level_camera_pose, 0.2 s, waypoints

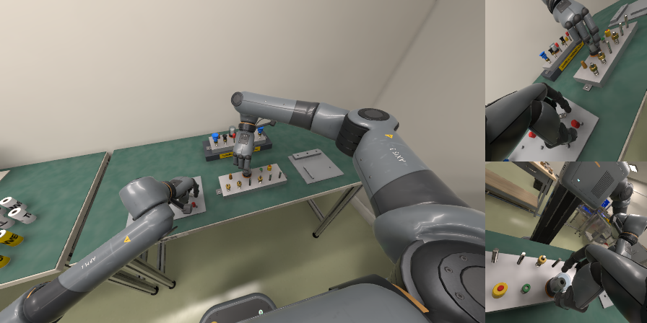R 14 461 434, 0 100 -4, -29 -4 -96, 25, tips 17 18 123, 26 75 125, 6 43 75, -13 41 67. L -180 490 303, 1 100 4, -15 4 -99, 17, tips 17 -23 124, 26 -70 125, 6 -43 75, -13 -40 66. Base. Head -14 45. Camera 533, 0 71 71, 100 0 0
R503615359500600496471496404025t500500500i500500500m500500500r500500500 L455623326501600504485504401017t500500500i500500500m500500500r500500500 B500500500 E500500

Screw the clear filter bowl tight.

R503615359499600496464496407017t500505500i499494500 L455623326501600504485504401018i500500499r500500499
